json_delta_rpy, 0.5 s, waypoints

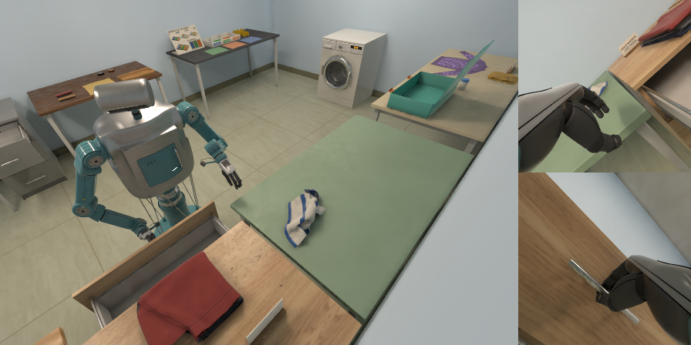R 345 -228 652, 88 -1 -47, 47 1 88, 0, tips 14 44 123, 19 54 124, 5 54 123. L 452 219 865, 34 0 -94, -94 1 -34, 46, tips 15 -16 124, 21 -77 125, 4 -77 125. Base. Camera 1235 -247 1745, -58 47 -67, 68 73 -7

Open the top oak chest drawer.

{"right": {"position": {"x": -50.2, "y": 3.1, "z": 4.3}, "rotation": {"roll": 0.2, "pitch": -1.5, "yaw": 0.7}, "thumb": {"thumb_x": 4.4, "thumb_y": 24.2, "thumb_z": -12.0}, "index": {"index_x": 1.8, "index_y": -13.6, "index_z": -6.7}, "middle": {"middle_x": 0.1, "middle_y": -3.4, "middle_z": -1.9}}, "left": {"position": {"x": -0.7, "y": 0.5, "z": 0.2}, "thumb": {"thumb_x": 0.1, "thumb_y": 0.1, "thumb_z": 0.5}, "index": {"index_x": 0.0, "index_y": -0.2, "index_z": 0.0}, "middle": {"middle_x": 0.0, "middle_y": 0.1, "middle_z": 0.0}}, "base": {"forward": -0.2, "left": 0.0, "turn_left": 0.0}}
